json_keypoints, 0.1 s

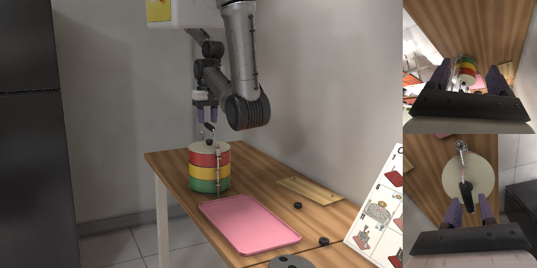R 82 27 255, -1 -7 -100, -100 6 1, 34. L 215 281 305, -7 -12 -99, 88 -48 0, 70. Base. Camera -414 -1140 562, 36 89 -27, 93 -38 -1
{"right": {"points": [83.6, 34.8, 374.8, 109.4, 24.8, 254.9, 55.4, 28.3, 255.3]}, "left": {"points": [223.2, 295.9, 423.9, 254.4, 259.4, 305.1, 175.9, 302.6, 305.0]}, "base": [0.0, 0.0, 0.000]}

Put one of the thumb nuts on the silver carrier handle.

{"right": {"points": [86.6, 34.1, 394.7, 116.0, 22.9, 274.9, 54.1, 26.8, 275.3]}, "left": {"points": [213.9, 311.2, 423.9, 247.2, 276.7, 305.1, 166.3, 315.0, 305.0]}}
